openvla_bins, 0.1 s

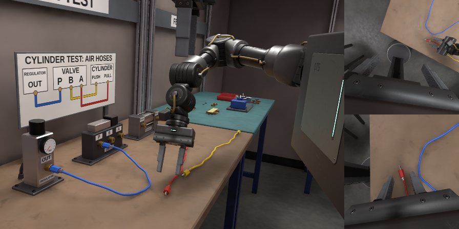R -9 153 842, -17 95 -26, -97 -11 23, 42. L 25 -117 537, -6 97 23, 16 -21 96, 110. Camera 403, 6 -97 -23

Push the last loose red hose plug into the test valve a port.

128 131 127 129 126 128 98 128 128 128 128 128 128 255
